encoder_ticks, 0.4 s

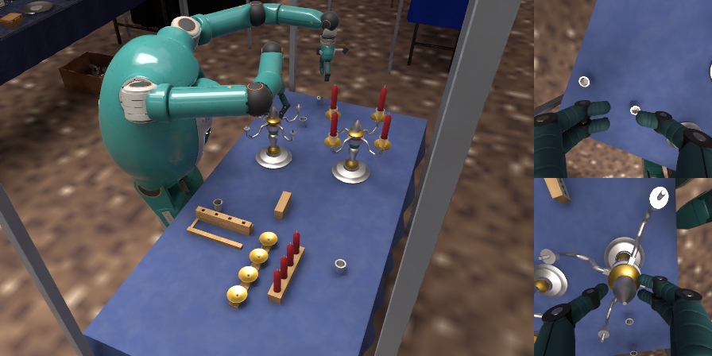R joints 98 19 -73 93 -90 89 119, 365 97 974, 2 1 -100, -90 43 -1, 40, tips 0 -29 146, 12 28 146, -12 28 146. L joints 76 65 -60 70 -91 92 -63, 545 389 966, 0 0 -100, 12 -99 1, 30, tips 0 24 129, 12 -23 130, -12 -23 130. Torso joints 487. Base. Camera 516 -1295 1883, -10 75 -66, 99 12 -2
3165,2270,1214,3105,1028,3059,3397,40,0,-29,146,12,28,146,-12,28,146,2911,2792,1361,2840,1008,3093,1334,30,0,24,129,12,-23,130,-12,-23,130,487,0,0,2048

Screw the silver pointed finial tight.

3166,2265,1214,3103,1028,3058,2819,40,0,-29,146,12,29,146,-12,28,146,2911,2792,1361,2841,1008,3093,1335,30,0,24,129,12,-23,130,-12,-23,130,487,0,0,2048
